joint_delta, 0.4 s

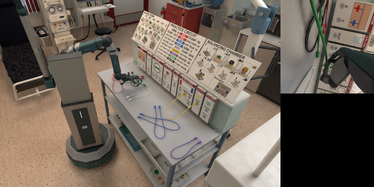R joints 97 67 108 -67 -63, -42 -604 907, -62 -60 -50, 62 -77 17, 5, tips 18 32 107, 19 59 108, 7 44 63. Torso joints 771. Base. Camera -1415 -187 1978, 74 -22 -64, -28 -96 0

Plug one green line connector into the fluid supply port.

R489507533306427495t501516490i503481487m500500500 B500500500
